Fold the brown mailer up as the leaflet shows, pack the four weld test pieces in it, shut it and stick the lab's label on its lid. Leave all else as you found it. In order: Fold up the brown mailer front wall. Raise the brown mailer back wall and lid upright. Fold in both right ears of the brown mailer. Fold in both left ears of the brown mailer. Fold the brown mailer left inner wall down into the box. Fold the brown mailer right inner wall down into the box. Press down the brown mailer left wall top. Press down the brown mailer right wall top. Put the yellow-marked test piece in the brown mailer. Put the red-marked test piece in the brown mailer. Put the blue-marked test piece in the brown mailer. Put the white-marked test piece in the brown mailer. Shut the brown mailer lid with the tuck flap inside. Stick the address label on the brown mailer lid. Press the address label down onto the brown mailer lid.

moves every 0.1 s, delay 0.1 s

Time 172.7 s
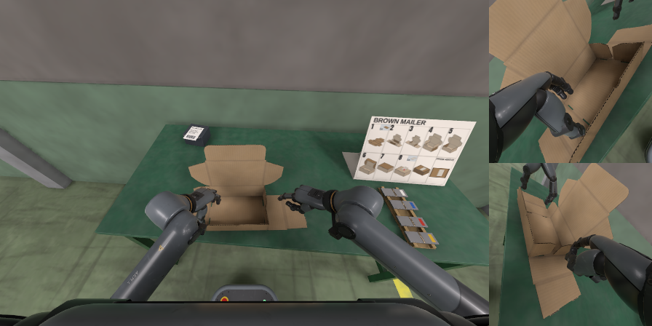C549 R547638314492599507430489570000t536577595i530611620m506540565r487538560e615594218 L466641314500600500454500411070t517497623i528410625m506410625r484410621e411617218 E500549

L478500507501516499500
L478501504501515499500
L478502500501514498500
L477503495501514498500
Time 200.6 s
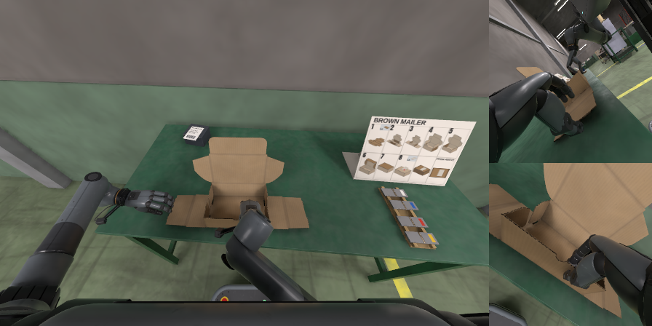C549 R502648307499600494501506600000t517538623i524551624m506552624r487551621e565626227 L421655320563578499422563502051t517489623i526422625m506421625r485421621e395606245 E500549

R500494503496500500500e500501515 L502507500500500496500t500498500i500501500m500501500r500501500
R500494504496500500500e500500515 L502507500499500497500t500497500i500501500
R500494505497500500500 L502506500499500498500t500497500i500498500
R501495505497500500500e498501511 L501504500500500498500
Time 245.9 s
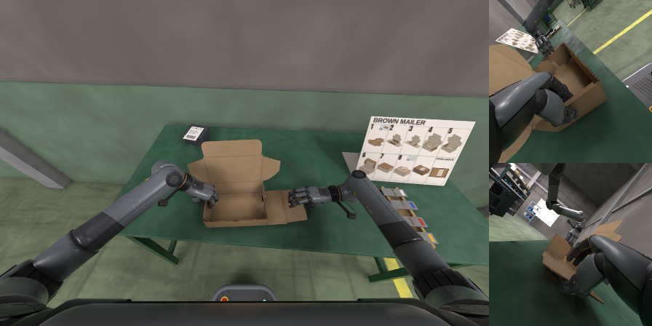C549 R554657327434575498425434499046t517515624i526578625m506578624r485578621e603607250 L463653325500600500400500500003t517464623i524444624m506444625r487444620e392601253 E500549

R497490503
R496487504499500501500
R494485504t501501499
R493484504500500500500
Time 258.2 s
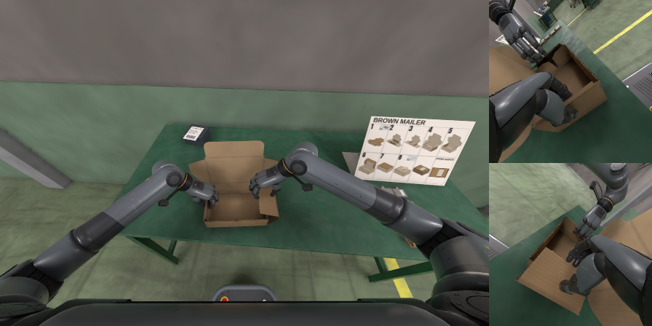C549 R520639329500600500400500498040t516518624i526575625m506575624r485576621e607592271 L463653325500600500400500499003t517463623i524443624m506443624r487443620e393601254 E500549

R507499502500500509500
R511499502500500513500 L498507499
R512500502499500514500
R511500502499499514500
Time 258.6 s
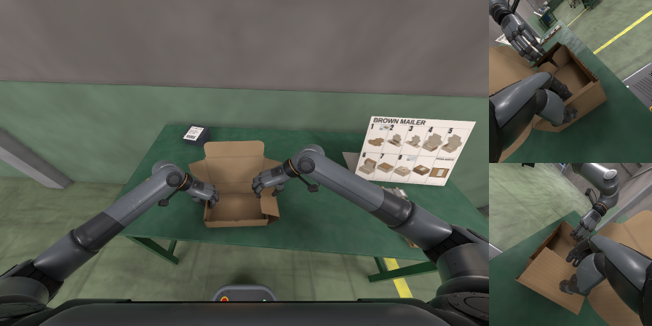C549 R523638329486599500401486498041t516518624i526575625m506575624r485576621e610593264 L463653325500600500400500499003t517463623i524443624m506443624r487443620e393601254 E500549

R511500503499499514500
R511502503499500514500
R511505502499500514500
R510508501499500515500
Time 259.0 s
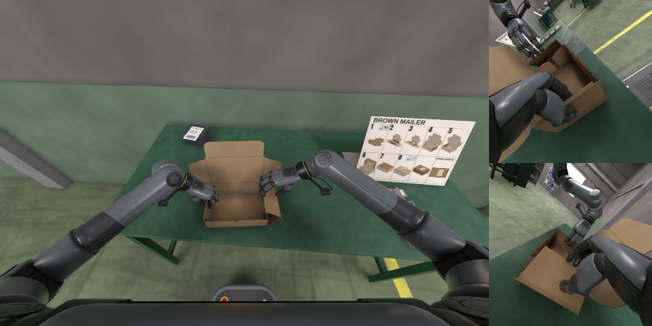C549 R527638330465594499406465497041t516518624i526575625m506576625r485576621e611596258 L463653325500600500400500499003t517463623i524443624m506443624r487443620e393601254 E500549

R510509501499500515500m500499500
R510509502499500515500
R510509502499500515500
R507511501499500513500e492510496
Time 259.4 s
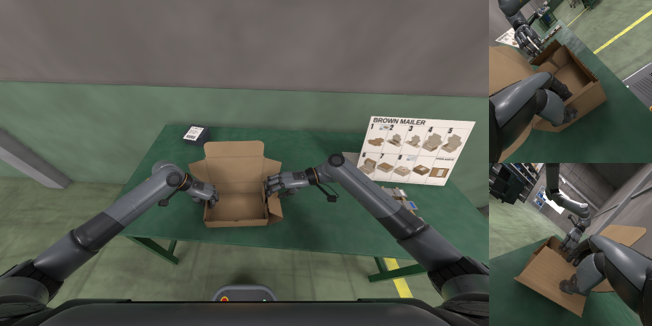C549 R531641330445583498417445497041t516518624i526575625m506576625r485576621e607602253 L463653325500600500400500499003t517463623i524443624m506443624r487443620e393601254 E500549

R502514501499500508500m500498500
R499515501500500505500
R498515501500500504500
R495512501499500503500
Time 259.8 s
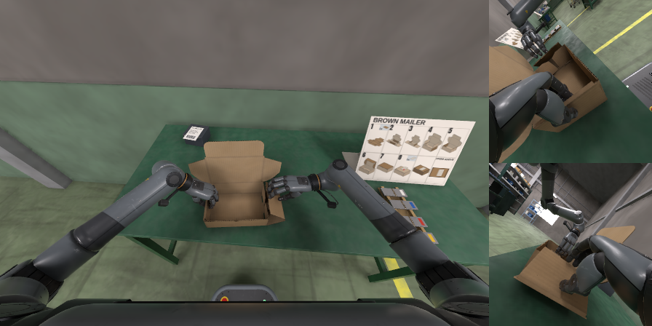C549 R532646330435576498424435498039t517519624i526575625m506574625r485576621e604605253 L463653325500600500400500499003t517463623i524443624m506443624r487443620e393601254 E500549

R489508501m500501500
R482506500
R480503500t501501500
R484502500
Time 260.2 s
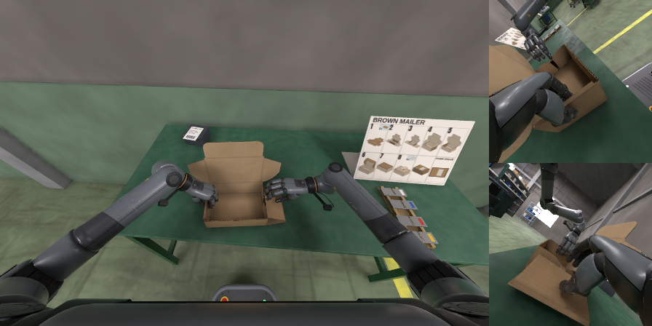C549 R528649330433574497426433498040t516518624i526575625m506575625r485576621e601607254 L463653325500600500400500499003t517463623i524443624m506443624r487443620e393601254 E500549

R488502500501500499500
R490502501500500498500
R489502501500500498500 L498508499
R490502501500500495500
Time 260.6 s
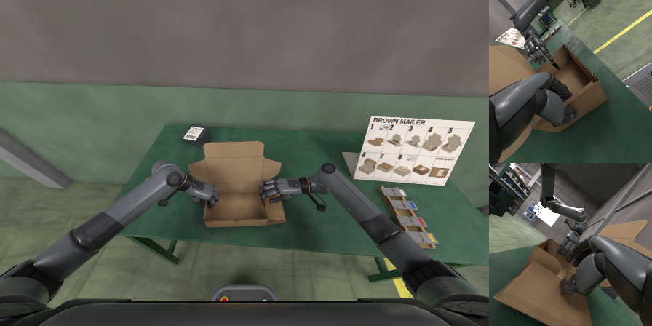C549 R523649330435576497424435498040t517519624i526575625m506575625r485576621e600608255 L463653326500600500400500499003t517463623i524443624m506443624r487443620e392601254 E500549

R492502500500500490500 L498507499
R494502501501500486500
R495503501501500484500t500499499e511486509
R495503501501500484500
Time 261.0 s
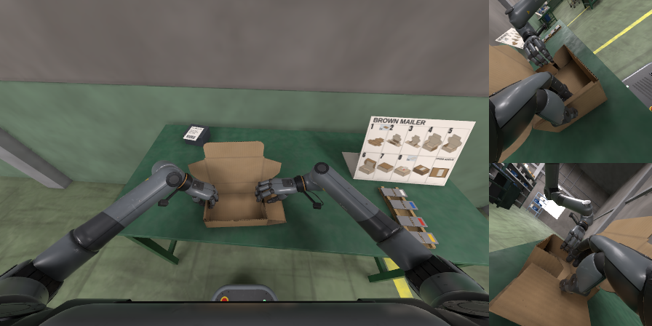C549 R520650329448586498414448497039t517519624i526575625m506575625r485576621e604604258 L463653325500600500400500499003t517463623i524443624m506443624r487443620e392601254 E500549

R495503501500500485500
R495503501500500485500
R495504500501500485500t500498501
R495504500501500485500
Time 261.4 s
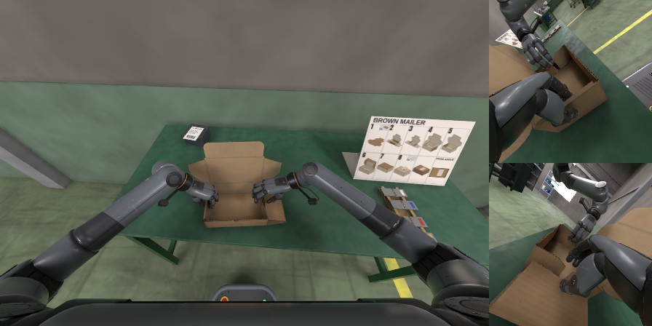C549 R519652329470595498405470497039t517519623i526575625m506575625r485576621e606599263 L463653325500600500400500499003t517463623i524443624m506443624r487443620e393601254 E500549

R496505501500500485500t500498501
R497505501500500485500
R497506501501500485500
R497506501501500488500
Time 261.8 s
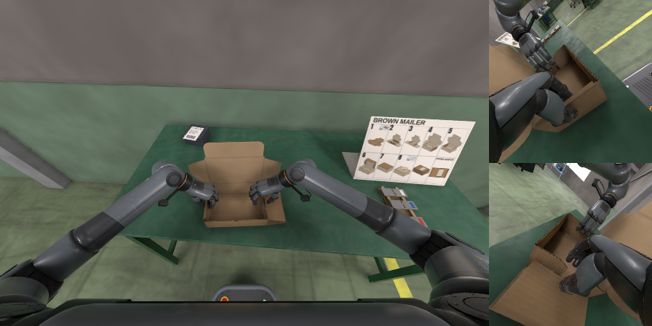C549 R519654329492600499400492497040t517518624i526575625m506575625r485576621e604597269 L463653325500600500400500499003t517463623i524443624m506443624r487443620e393601254 E500549

R499507500
R500508500t499499500
R501509501500500500500
R501509501
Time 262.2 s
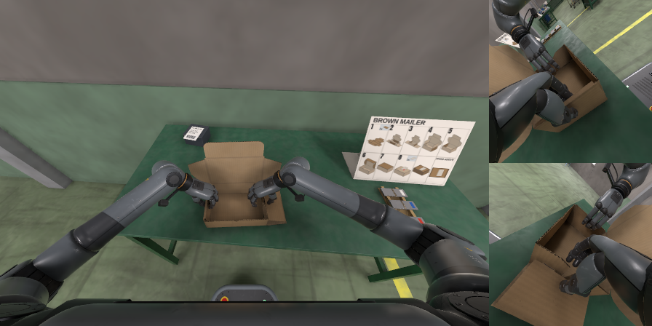C549 R519657329500600499400500497041t517518624i526575625m506575625r485576621e603597270 L463653325500600500400500499003t517463623i524443624m506443624r487443620e393601254 E500549

R501509501
R502508501
R502506502
R502505501t500500501
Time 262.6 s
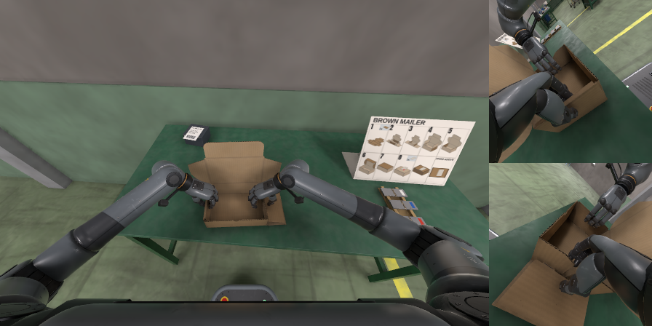C549 R520660329500600499400500497041t516518624i526575625m506575625r485576621e603598269 L463653325500600500400500499003t517463623i524443624m506443624r487443620e393601254 E500549

R503505501
R504505501
R503505501t501500500
R502505501
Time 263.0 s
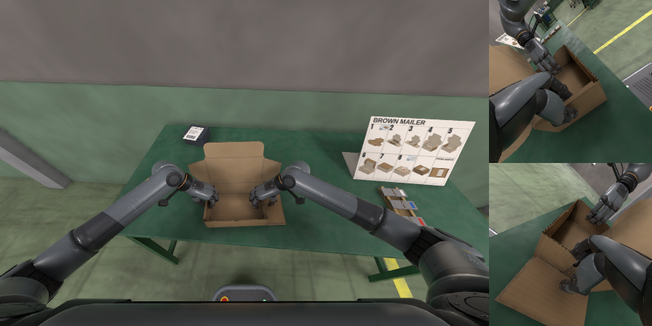C549 R521661329500600500400500497039t516519624i526575625m506575625r485576621e603598269 L463653326500600500400500499003t517463623i524443624m506443624r487443620e393601254 E500549

Rt501498500
Rt500497500
hold
hold
R501497501t500497500
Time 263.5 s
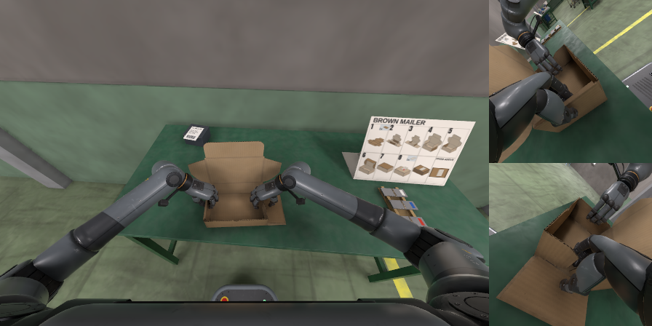C549 R521662329500600500400500497039t517520624i526575625m506575625r485576621e603598269 L463653325500600500400500499003t517463623i524443624m506443624r487443620e393601254 E500549

R501493500
R500491500
R500490501
R500489502t501499499
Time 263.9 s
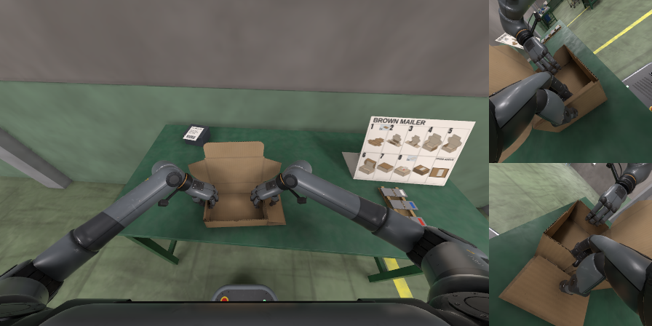C549 R522659329500600500400500497042t517517624i526575625m506575625r485576621e604597269 L463653325500600500400500499003t517463623i524443624m506443624r487443620e393601254 E500549

R500489501t500500499
R500488501
R501487501t500501500
R501487501t500502500
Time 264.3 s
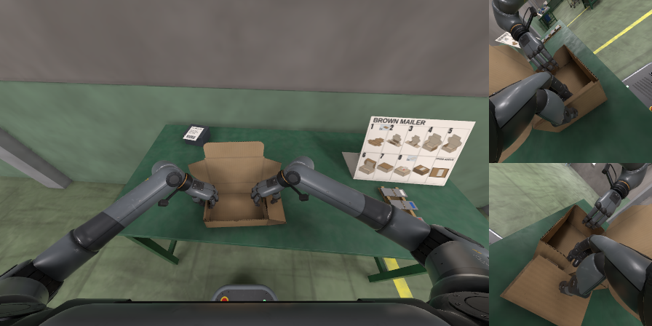C549 R522653329500600500400500497042t517516623i526575625m506575625r485576621e606595269 L463653325500600500400500499003t517463623i524443624m506443624r487443620e393601254 E500549

R501487501
R501487501
R500486501t500501501
R500486501
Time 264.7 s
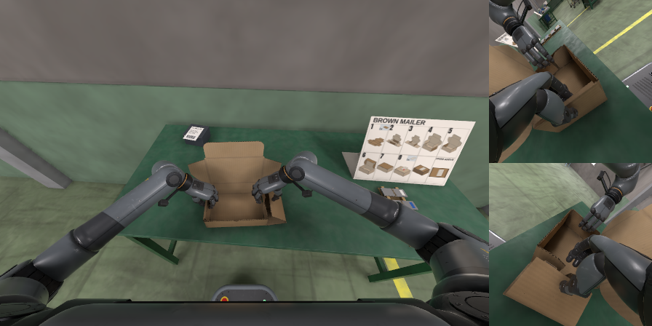C549 R523647329500600500400500497041t517518623i526575625m506575625r485576621e607593269 L463653325500600500400500499003t517463623i524443624m506443624r487443620e393601254 E500549

R501486501
R502484501500500502500
R502482501500501505500
R503481500499500506500
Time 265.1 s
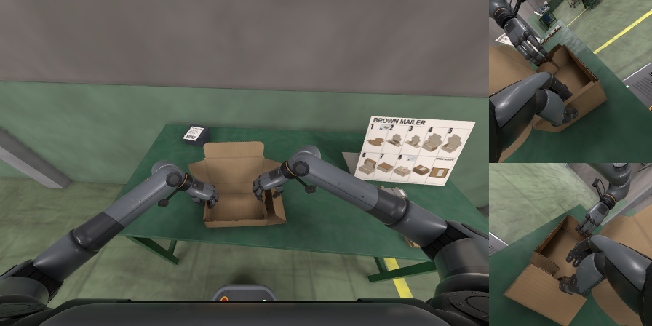C549 R524640329498600500400498497040t517518624i526575625m506575625r485576621e609591268 L463653325500600500400500499003t517463623i524443624m506443624r487443620e393601254 E500549

R503482501499500505500
R501489502500500503500
Lt504473488m500507497r500502499
R499500501
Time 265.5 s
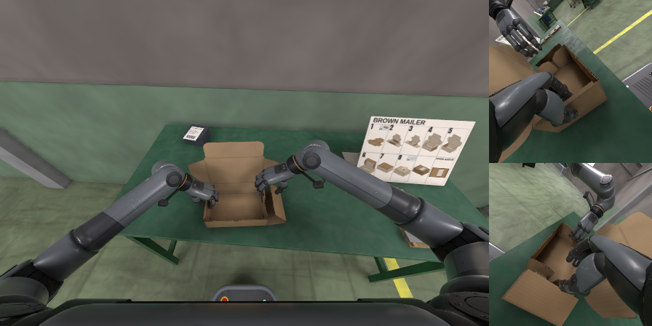C549 R524634329491600500400491497040t517518624i526575625m506575625r485576621e611589267 L463653325500600500400500499003t517463623i524443624m506443624r487443620e393601254 E500549

hold
R501501501t500498500i500502500m500502500r500502500
R505502501499500503500t500492500i501508500m500508500r499508500
R510504501499500506500t500487500i501513500m500513500r499513500
R513504501499500507500t500483500i502517500m500517500r499516500
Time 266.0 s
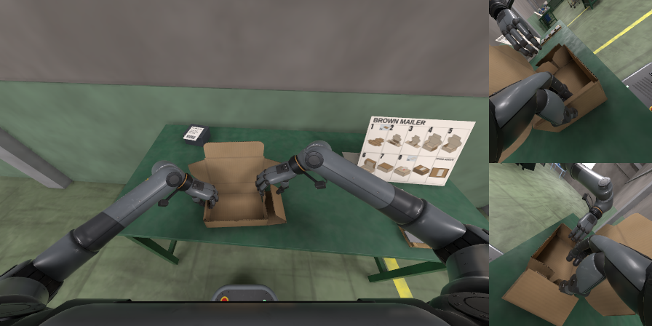C549 R526635329487599499401487497054t517512624i527582625m506582625r484583621e612590265 L463653325500600500400500499003t517463623i524443624m506443624r486443620e393601253 E500549

R513504502499500506500t500482500i502518500m500518500r499515500
R512504502500500506500t500483498i502517499m500518499r499514500
R512505501500500507500t500487498i501512499m500514500r499514500e505500490
R513508501499500511500t500492498
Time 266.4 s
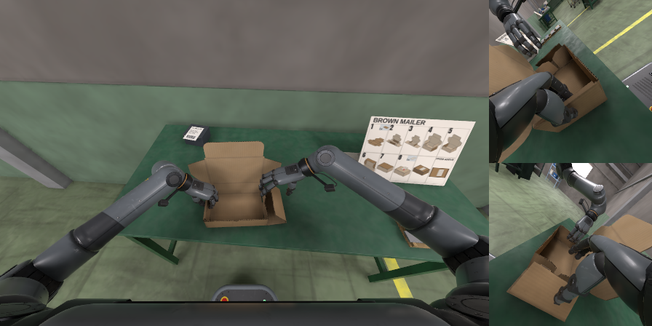C549 R532636329477597499403477497096t517492623i529604624m506604625r483601621e614590260 L463653325500600500400500499003t517463623i524443624m506443624r486443620e393601253 E500549

R513511502499500514500i500502499m500503500
R512514501499500516500
R511515502499500516500
R509514502499500515500
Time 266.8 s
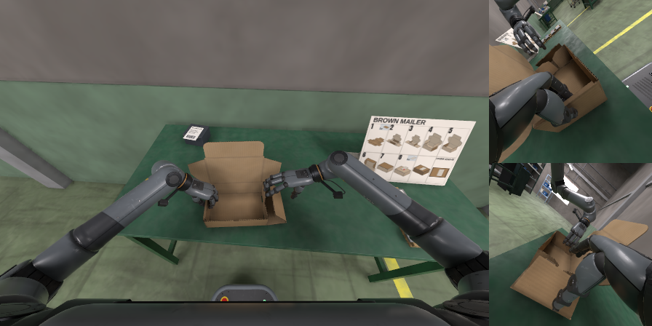C549 R536641330455589498411455498096t517487622i529602625m506607625r482607621e612595255 L463653325500600500400500499003t517463623i524443624m506443624r486443620e392601254 E500549

R506513501499500513500
R504513501499500513500
R504514501499500513500
R504514501499500512500
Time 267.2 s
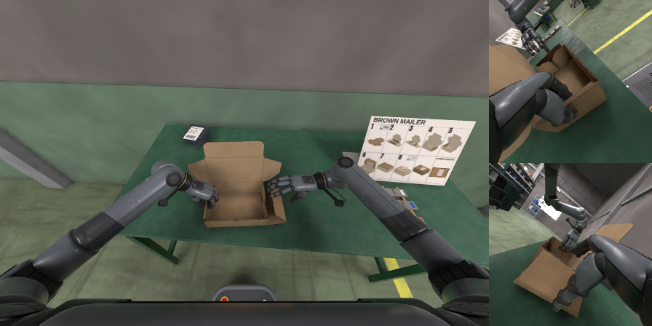C549 R538646329438578497422438498096t517487622i529602625m506607625r482607621e607602253 L463653325500600500400500499003t517463623i524443624m506443624r486443620e392601254 E500549

R503514501500500512500
R501512501500500509500
R499511501499499505500
R498509501499499503500
